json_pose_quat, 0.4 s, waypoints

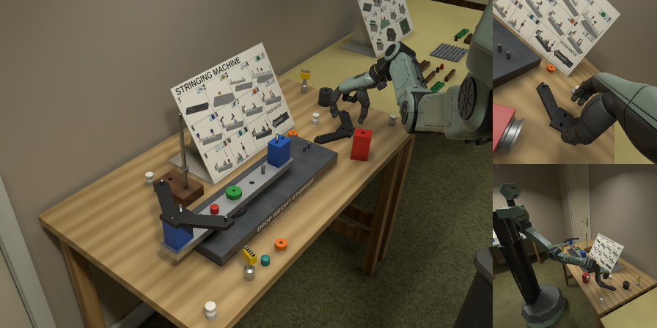R 791 -181 68, 0 0 -100, 78 63 0, 68, tips 20 13 149, 31 99 150, 8 100 150, -13 49 80. Base. Camera -418 601 895, 76 -27 -59, -33 -94 1
{"arm": {"position": [0.791, -0.181, 0.068], "rotation": [0.001, 0.432, 0.902, 0.000], "gripper": 0.068, "thumb": [0.020, 0.013, 0.149], "index": [0.031, 0.099, 0.150], "middle": [0.008, 0.100, 0.150], "ring": [-0.013, 0.049, 0.080]}, "base": [0.000, 0.000, 0.000]}

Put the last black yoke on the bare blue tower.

{"arm": {"position": [0.791, -0.181, 0.065], "gripper": 0.062, "thumb": [0.020, 0.017, 0.149], "index": [0.031, 0.097, 0.150], "middle": [0.008, 0.099, 0.150], "ring": [-0.013, 0.049, 0.079]}}
